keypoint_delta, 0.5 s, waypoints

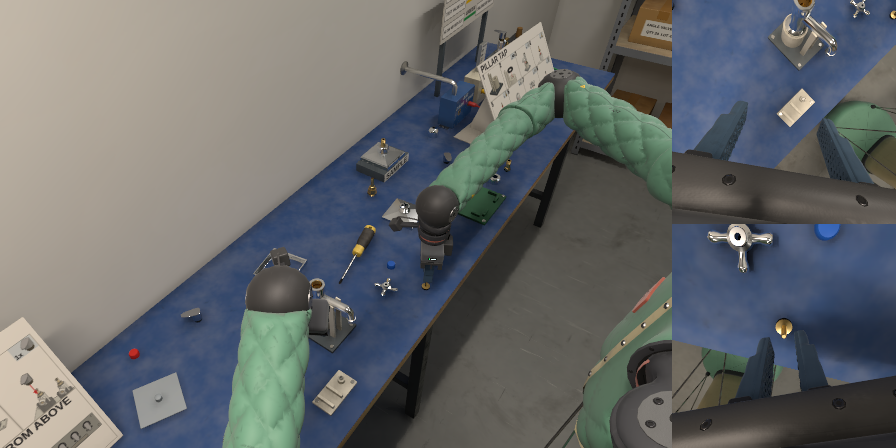R 188 911 801, 0 100 0, 13 0 99, 22. L -85 712 507, 3 91 42, 100 0 -7, 70. Base. Camera 965, -2 68 73, 100 3 0

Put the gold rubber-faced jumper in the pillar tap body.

R500519500500501507498501491 L499500499501499501501500502 B500500500
